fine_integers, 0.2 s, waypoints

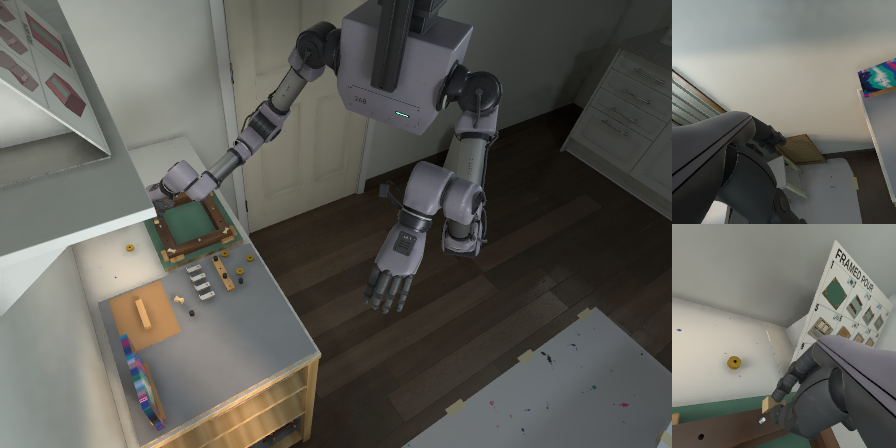R 428 -593 97, 3 -6 -100, 35 -94 7, 0, tips 14 38 124, 21 55 125, 5 45 63, -12 43 55, -28 40 51. L 520 209 436, 0 0 -100, -100 0 0, 96, tips 15 12 123, 26 -105 124, 5 -106 125, -16 -106 122, -40 -102 103. Base. Camera 1032 306 1142, -63 -26 -73, -46 88 8
42762,-59292,9697,30297,5416,302,0,1448,3805,12395,2108,5455,12533,500,4536,6263,-1180,4304,5534,-2776,4027,5112,51973,20866,43620,22208,-22212,13,9600,1504,1197,12309,2592,-10543,12444,500,-10619,12530,-1612,-10634,12168,-3972,-10203,10318,0,0,0

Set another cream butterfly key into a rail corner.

39924,-63808,9574,30637,2109,212,27,1719,4820,12080,2016,4442,12141,500,4543,6248,-1165,4265,5565,-2759,4044,5116,51983,20871,43623,22215,-22215,1,9600,1500,1195,12309,2592,-10540,12445,500,-10617,12531,-1612,-10634,12168,-3972,-10201,10319,-6,-13,-2
